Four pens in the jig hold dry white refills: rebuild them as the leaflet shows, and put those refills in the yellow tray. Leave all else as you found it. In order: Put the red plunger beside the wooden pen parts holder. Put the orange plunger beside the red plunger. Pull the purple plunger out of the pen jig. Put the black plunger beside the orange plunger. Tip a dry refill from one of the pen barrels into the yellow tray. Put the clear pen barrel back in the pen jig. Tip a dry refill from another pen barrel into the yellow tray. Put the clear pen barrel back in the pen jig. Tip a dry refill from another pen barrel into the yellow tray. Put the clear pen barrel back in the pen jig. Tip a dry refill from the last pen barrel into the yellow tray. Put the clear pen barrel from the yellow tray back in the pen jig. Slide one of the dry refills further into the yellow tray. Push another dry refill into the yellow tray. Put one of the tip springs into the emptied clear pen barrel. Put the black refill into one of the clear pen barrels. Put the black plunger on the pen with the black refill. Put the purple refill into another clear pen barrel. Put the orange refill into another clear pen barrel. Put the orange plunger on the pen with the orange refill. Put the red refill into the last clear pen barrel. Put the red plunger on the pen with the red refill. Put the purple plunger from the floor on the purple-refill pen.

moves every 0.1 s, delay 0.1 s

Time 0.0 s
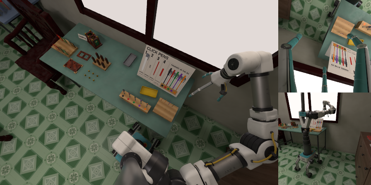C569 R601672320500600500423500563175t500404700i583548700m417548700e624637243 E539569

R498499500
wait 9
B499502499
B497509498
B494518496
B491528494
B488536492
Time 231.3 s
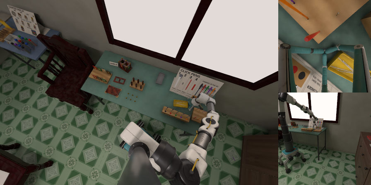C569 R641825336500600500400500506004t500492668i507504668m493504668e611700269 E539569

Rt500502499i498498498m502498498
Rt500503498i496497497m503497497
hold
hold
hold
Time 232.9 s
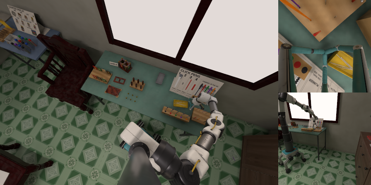C569 R641819336500600500400500506001t500493667i505504668m495504668e617694266 E539569

R498489500
hold
hold
hold
R499486499500501501500
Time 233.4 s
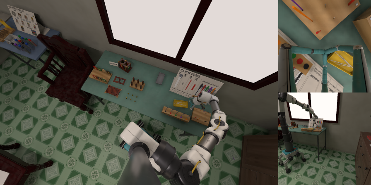C569 R641816336500600500400500506001t500493667i505504668m495504668e619691265 E539569

R499472499500502501500
R500452499500503502500
R498440499500503503500
R499431499500504504500
R498429499500505505500e521456483
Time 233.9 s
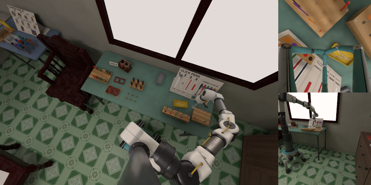C569 R641800336498600501400498509001t500493667i505504668m495504668e626681262 E539569

R495431499501509508500
R491438498501512512500
R486453497502515515500
R484469496502517516500
R482484496502518516500
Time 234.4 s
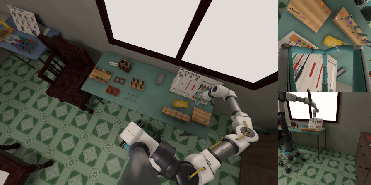C569 R637775336484599505404483524000t500493667i505504668m495504668e634666253 E539569

R481493496502518517500
R480497496502518517500
R480498496503519517500
R480499495502519516500
R480499495503519516500
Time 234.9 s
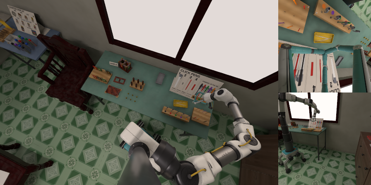C569 R628772335463592515421461548000t500493667i505504668m495504668e636670244 E539569

R480499495503518517500
R479500495503518517500
R479499495503518517500
R479500495502519516500
R479499495502519516500
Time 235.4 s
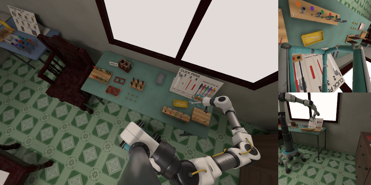C569 R619771334448580530448443564000t500493667i505504668m495504668e638677233 E539569

R478500494503519516500
R478500495503518517500
R478500494503518517500
R478500495503519517500
R478500494503519516500
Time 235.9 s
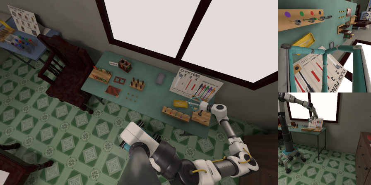C569 R609771333441566548482432571000t500493667i505504668m495504668e637684220 E539569

R477500494503519516500
R477500494503519516500
R476500495503518516500
R477500495503518516500
R476500495503519516500
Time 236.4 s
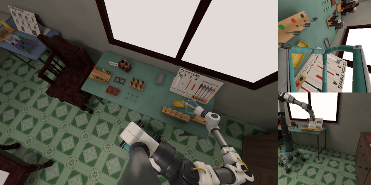C569 R600770333443550566518430569000t500493667i505504668m495504668e634692207 E539569

R476501495503519517500
R475501495503519517500
R476500495503519516500
R475500496503519516500
R475500496503519516500
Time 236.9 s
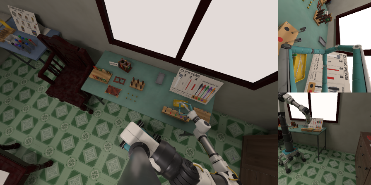C569 R591770332453534582552436556000t500493667i505503668m495504668e625703194 E539569

R474500496503519516500
R475500495502519516500t500504498
R475500495502519516500
R475500496502519516500m503497497
R475500496503519516500
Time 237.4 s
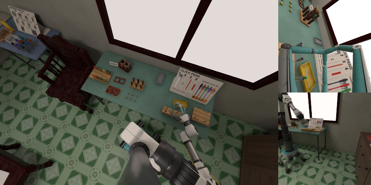C569 R583769331470522593579451537000t500493667i505503667m495504668e606719180 E539569

R475500497503520516500
R475502496503520516500
R476506497502520516500m503497498
R479512497502519515500
R483519498502517514500
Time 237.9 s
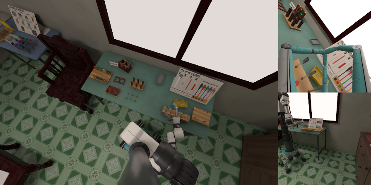C568 R575770331493514599595471511000t500493667i505503667m495504668e570735173 E539569

R488523499502514512500
R493523500502511509500
R496517500
hold
hold
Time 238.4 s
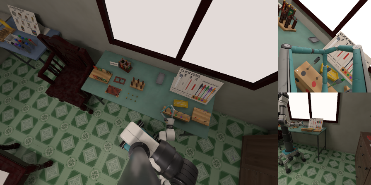C569 R573778330508512599599485494000t500493667i505503667m495504668e544740176 E539569

hold
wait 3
R500500502
hold
hold
hold
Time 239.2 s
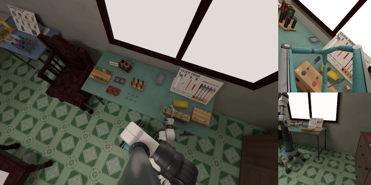C569 R573778330508512599599485493000t500493667i505503667m495504668e543740176 E539569

R499500501
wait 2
R499490500501500500500
R499481500504500500500
R499476500509501499500
R499476500514501498500
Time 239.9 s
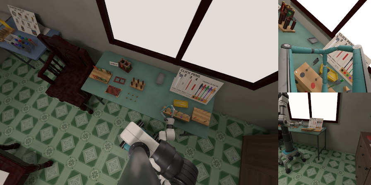C569 R573775330508509599599485493000t500493667i505503667m495504668e543740176 E539569

R499478500517501498500
R499478500519501498500
R500478500520501498500
R499478501520501498500
R499478501520501498500
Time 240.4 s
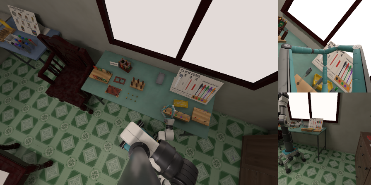C569 R573764330510484598598485488000t500494667i505503667m495504668e543741178 E539569

R499478501520501498500
R499479501519501498500
R499479501518501498500
R499483501515500498500
R499487501511500499500
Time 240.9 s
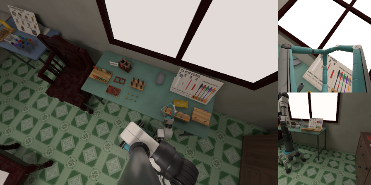C569 R573753330511457590597486482000t500494667i505503667m495504668e545744185 E539569

hold
R499496500503500500500
R499498500
hold
hold
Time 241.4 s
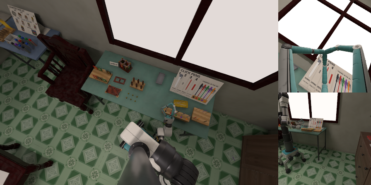C569 R573750329510450586597487481000t500494667i505503667m495503668e546745188 E539569

R499490500504500499500
R498479499508499499500
R498466498514498499500
R497457498518498499500e505504514
R497451497521498498500e505505518
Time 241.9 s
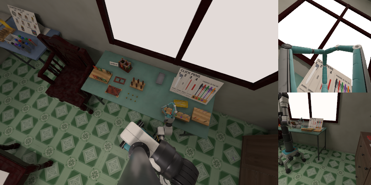C569 R573742328509441581598488481000t500494667i505503667m495503668e547745190 E539569

R496449497522497498500e505505521
R497448497522497498500e508505522
R497449497522497498500
R497449498521497498500
R496451498520498498500
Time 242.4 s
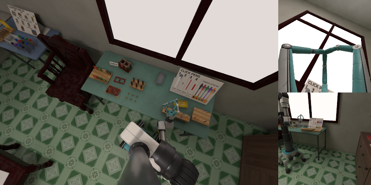C569 R571719325504419559598492482000t500494667i505503667m495503668e549747198 E539569

R497459499517498499500
R497469499513498499500
R498481499508499499500
hold
hold
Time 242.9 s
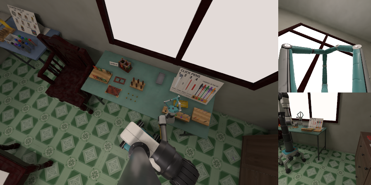C569 R570705324502409542598494483000t500494667i505503667m495503668e552749207 E539569

hold
hold
hold
hold
hold
R498499499
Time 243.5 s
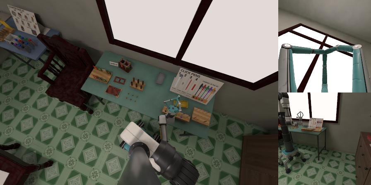C569 R571704323501409541598494483000t500494667i505503667m495503668e552749207 E539569

hold
hold
hold
hold
R499507501497502499500
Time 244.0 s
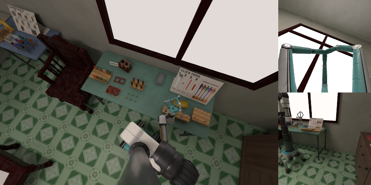C569 R570704323501409541598494483000t500494667i505503667m495503668e552749207 E539569

R499515501495505497500
R500524501491508495500
R500529501490510494500
R500532502488511493500
R499534502488512493500
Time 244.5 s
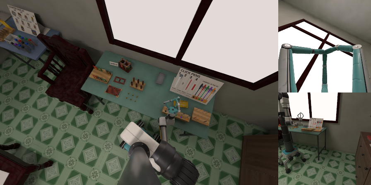C569 R571711324501412548596488476000t500494667i505503667m495503668e551748204 E539569

R500533502488512492500
R500534502488512493500
R500533502487512493500
R500534503487512493500
R499533502487512493500
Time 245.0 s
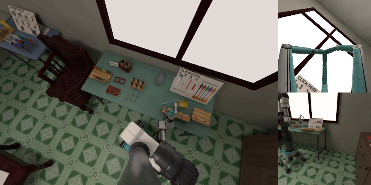C569 R572727326502422563589472463000t500494667i505503667m495503668e548748200 E539569

R499531503488511493500e484498495
R499526502490510494500e485498496
R499520502493507495500
R499512501496504497500
R500505501498502499500
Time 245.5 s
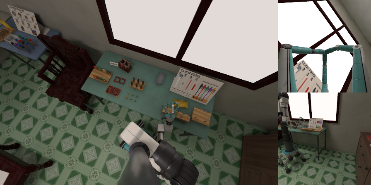C569 R572740328506433574579458455000t500494667i505503667m495503668e542747198 E539569

R499501500
hold
hold
R499499500501485516500
R499499501503471533500
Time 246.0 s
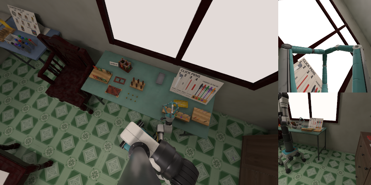C569 R572742328507434575578456455000t500494667i505503667m495503668e542747198 E539569

R499499500504459546500
R499499500504456550500
R499499500504456550500
R499500500504456551500
R499499501504456551500
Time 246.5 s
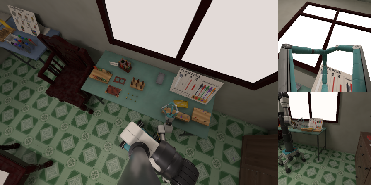C569 R572742328506434575599513503000t500494667i505503667m495503668e554747195 E539569

R499499501504455551500
R499499500504455550500
R499499500505455550500e533494502
R498500500504455550500
R498499501504457549500e535492506
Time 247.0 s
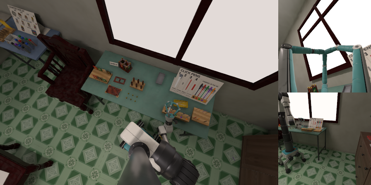C569 R572742328507434575544569557000t500494667i505503667m495503668e569744195 E539569

R498498500503465539500e537490508
R499499500502475528500e535489510
R499499500502482520500e534489512
R498498501502485517500e544484521
R497498501502486516500e556477534
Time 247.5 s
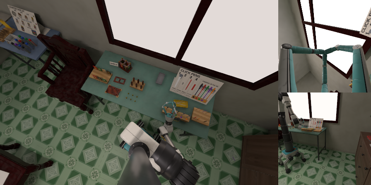C569 R572742328506434575472571565000t500494667i505503667m495503668e583741199 E539569

R498499501501486516500e565469548
R500501500500490511500e551472542
R501501499
hold
R498498498500499500500
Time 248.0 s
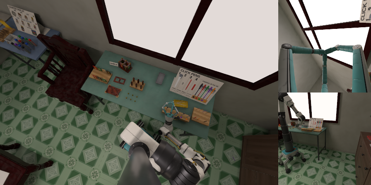C569 R572742328507434575448562559000t500494667i505503667m495503668e603731213 E539569

R498498500
hold
R498499500500505494500
R498499500499519479500
R498499500497532464500
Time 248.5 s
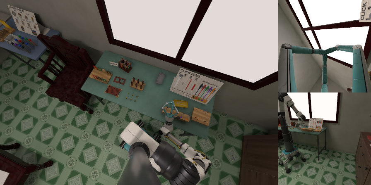C569 R572742328506434575449562559000t500494667i505503667m495503668e604730214 E539569

R498499500496541454500e491505488
R498500499495543451500
R499499499496544450500
R499499500496544449500
R499499500496544449500
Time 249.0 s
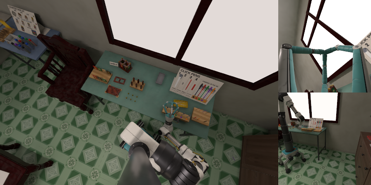C569 R572742328507434575528573562000t500494667i505503667m495503668e600733209 E539569

R498500500495544450500
R499499500496544450500e486507487
R498499500496544450500
R499499500496544450500
R498502499494538456500
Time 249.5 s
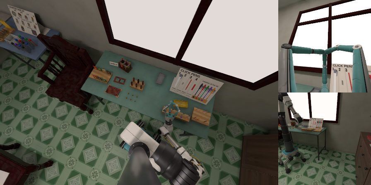C569 R572741328506434575595526515000t500494667i505503667m495503668e593737204 E539569

R499505499492525471500
R499511498489511486500
R500517498485503497500
R500522498482500501500e510489476
R500523498480500502500
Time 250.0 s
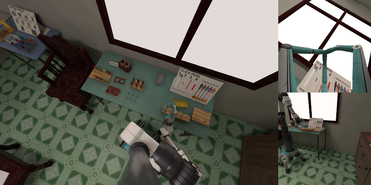C569 R572746328507441581597485481000t500494667i505503667m495503668e589737197 E539569

R500524499479500502500
R500524499479500502500
R499524499479500502500
R499524499479500502500
R499523499479500501500
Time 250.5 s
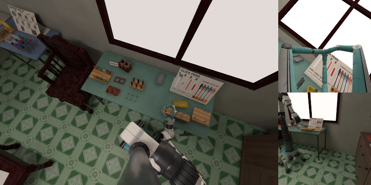C569 R573758329509468594597483485000t500494667i505503667m495503668e592733187 E539569

R500523499479500501500
R499523500480499501500e502492484
R499524501483499502500
R499523502487499501500
R499522503
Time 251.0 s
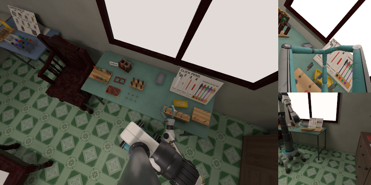C569 R573770330509496600598482490000t500494667i505503667m495503668e591730180 E539569

R499518503
hold
hold
hold
hold
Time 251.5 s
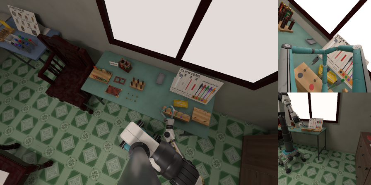C569 R573778330509503600598482492000t500494667i505503667m495503668e590731181 E539569

R499502499
R499504498
R499505499
R499503501
R500502502
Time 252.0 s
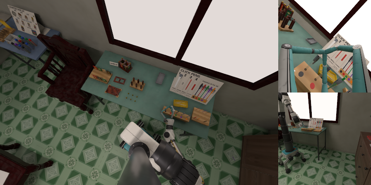C569 R573779330508503600598482492000t500494667i505503667m495503668e590732181 E539569

R500502502
hold
R499501500
R498501500
R498501500
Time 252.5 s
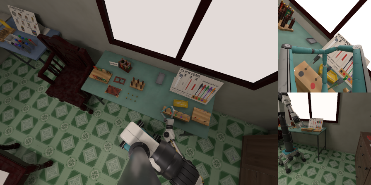C569 R574780330509503600598482492000t500494667i505503667m495503668e590732182 E539569

hold
R499500500
hold
hold
hold
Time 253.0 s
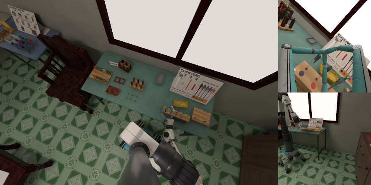C569 R573781330509503600598482492000t500494667i505503667m495503668e590732182 E539569

R498500499
R498501499
Rt500500499i499499499m501499499
Rt500497500i503501500m498501499
Rt500495501i505503500m496502500
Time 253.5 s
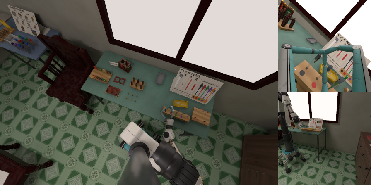C569 R573781330509503600598482492000t500494667i505503667m495503668e589732182 E539569

Rt500496501m496502500
hold
Rt500499500
hold
hold
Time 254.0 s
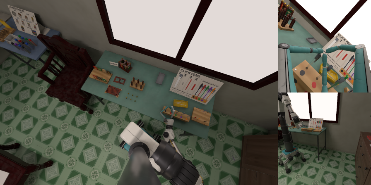C569 R573781330509503600598482492010t500489668i510506667m490506668e589732182 E539569

hold
hold
hold
hold
hold
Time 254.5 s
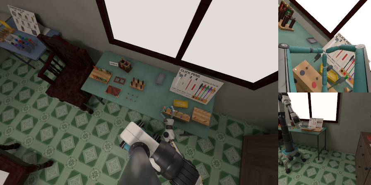C569 R573781330509503600598482492010t500489668i510506667m490506668e589732182 E539569

hold
hold
hold
hold
hold
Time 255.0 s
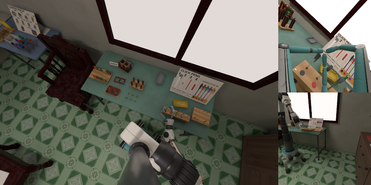C569 R573781330509503600598482492010t500489668i510506667m490506668e589732182 E539569

R500500499t500499500
R501501498
R501502498
R501503498
hold
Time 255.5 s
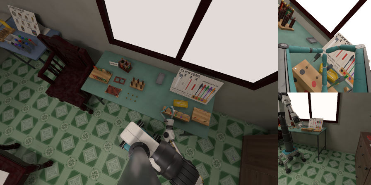C569 R574782330508503600598482492010t500488668i510506667m490506668e590732182 E539569

Rt500501500
hold
hold
hold
R499500500t500499500i501500500m499501500
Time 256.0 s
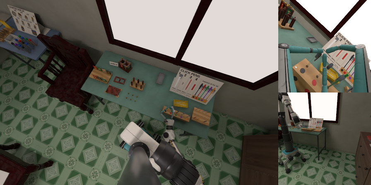C569 R574783329508503600598482492010t500489668i510506667m490506668e590732182 E539569

Rt500497500i503501500m498501500
R499501499t500494500i504502500m496502500
R498500498t500496500i502501500m498501500
R498500496t500492500i505503500m495503500
R498499496t500495500i503502500m497502500
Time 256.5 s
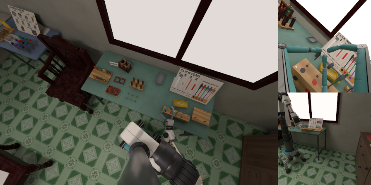C569 R574783329508503600598482492018t500483668i513507667m487507668e590732182 E539569

R499499496t500491500i506504500m494504500
R498499497t500492500
Rt500492500m496503500
R498499498t500499500
Rt500504500i501500500
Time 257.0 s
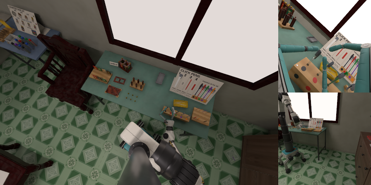C569 R574783328509503600598482492036t500472667i520511668m480511667e590732181 E539569

hold
hold
Rt500501500
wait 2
R497498488t500505500i495498500m504497500
R497496476500499499500
